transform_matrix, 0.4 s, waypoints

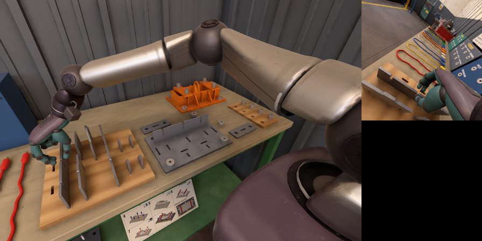R 530 409 71, 0 -1 -100, -1 100 -1, 17, tips 15 31 124, 24 63 125, 7 63 125, -10 40 66, -22 39 59. Base. Camera 60 273 434, 71 -42 -56, -50 -87 1
matrix: -1.000 -0.009 -0.002 0.530 -0.009 1.000 -0.005 0.409 0.002 -0.005 -1.000 0.071; gripper: 0.017; thumb: 0.015 0.031 0.124; index: 0.024 0.063 0.125; middle: 0.007 0.063 0.125; ring: -0.010 0.040 0.066; little: -0.022 0.039 0.059
base: 0.000 0.000 0.000

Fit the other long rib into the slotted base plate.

matrix: -1.000 -0.009 -0.001 0.530 -0.009 1.000 -0.005 0.409 0.001 -0.005 -1.000 0.031; gripper: 0.007; thumb: 0.016 0.037 0.124; index: 0.024 0.059 0.125; middle: 0.007 0.058 0.125; little: -0.021 0.039 0.059
